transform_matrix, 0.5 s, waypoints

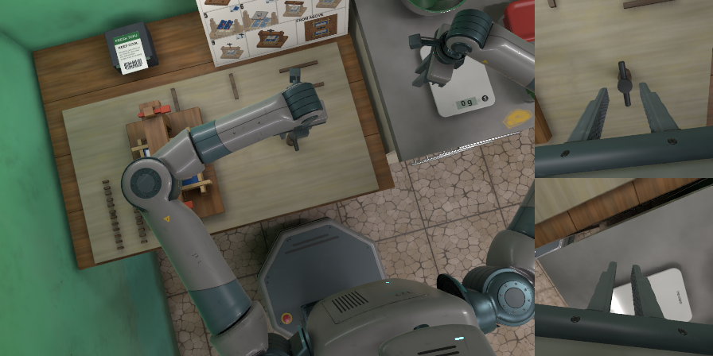R 593 -339 165, 0 0 -100, 84 -54 0, 24. L 555 21 146, 0 0 -100, -5 -100 0, 50. Base. Camera 358 157 1199, 9 -3 -100, -29 -96 0
right matrix: 0.535 0.845 0.000 0.593 0.845 -0.535 -0.001 -0.339 -0.001 0.000 -1.000 0.165; gripper: 0.024
left matrix: 0.999 -0.049 -0.004 0.555 -0.049 -0.999 -0.004 0.021 -0.004 0.004 -1.000 0.146; gripper: 0.050
base: 0.000 0.000 0.000

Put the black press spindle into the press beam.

left matrix: 0.999 -0.049 0.006 0.555 -0.049 -0.999 0.003 0.018 0.006 -0.003 -1.000 0.097
